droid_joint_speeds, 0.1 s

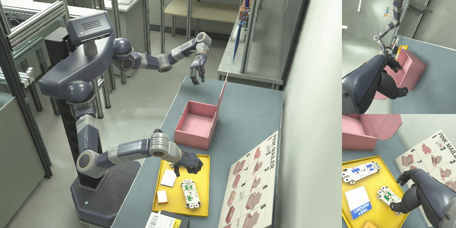R joints 52 81 -55 66 85 -84 -29, 593 -328 966, 1 1 -100, 79 62 1, 58, tips 15 10 124, 24 83 125, 6 83 125, -10 40 66, -21 39 60. L joints 53 69 -39 74 111 -105 -89, 499 260 1003, 37 -40 -84, 31 91 -29, 52, tips 15 -13 124, 24 -80 125, 6 -80 125, -10 -40 66, -22 -39 60. Torso joints 466. Base. Camera 782 -1132 1954, -23 73 -64, 95 30 0

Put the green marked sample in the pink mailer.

[0.06, -0.03, -0.27, -0.14, -0.19, 0.44, 0.35, 0.40, 0.000, 0.000, 0.000, 0.000, 0.000, 0.000, 0.000, 0.000, 0.000, 0.000, 0.000, 0.000, 0.000, 0.000, 0.000, 0.01, -0.03, -0.01, 0.02, -0.01, 0.01, -0.02, 0.46, 0.000, 0.000, 0.000, 0.000, 0.000, 0.000, 0.000, 0.000, 0.000, 0.000, 0.000, 0.000, 0.000, 0.000, 0.000, 0.012, 0.000, 0.000, 0.00]
